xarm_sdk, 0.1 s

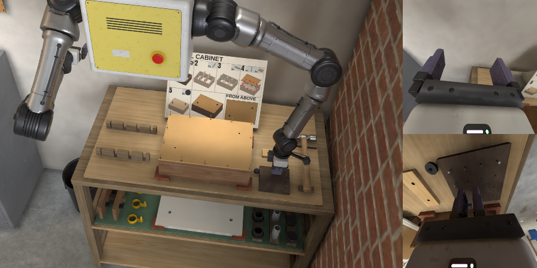R 21 -515 72, 0 0 -100, -100 0 0, 14. L 249 342 392, 97 5 -22, 3 -100 -8, 94. Base. Camera -1106 -267 1416, 69 4 -73, 11 -99 5
right.set_servo_cartesian([20.8, -514.9, 72.2, 179.9, -0.1, -89.8])
right.set_gripper_position(126)
left.set_servo_cartesian([248.6, 342.2, 391.8, -159.3, -76.5, -18.5])
left.set_gripper_position(850)
base.move(0.0, 0.0, 0.0)

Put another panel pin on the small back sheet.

right.set_servo_cartesian([21.9, -515.8, 62.2, 179.9, -0.1, -89.8])
right.set_gripper_position(90)
base.move(0.0, 0.1, 0.0)
